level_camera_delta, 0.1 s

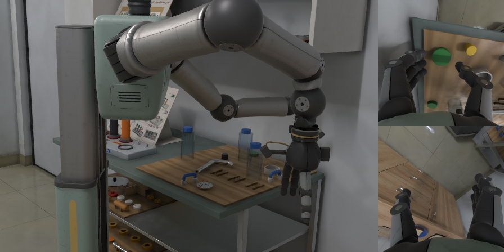R 264 410 986, 0 100 0, 4 0 100, 126, tips 0 -75 145, 23 74 147, 0 74 147, -23 74 147. L 465 558 1790, 2 100 2, -69 3 -72, 60, tips 0 39 144, 23 -38 146, 0 -38 147, -23 -38 146. Base. Camera 614, 1 23 97, 100 -2 0

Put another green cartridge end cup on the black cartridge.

R500500500i500500500m500500500r500500500 L500504500500500500501t500500500i500500500m500501499r500500500 B500500500
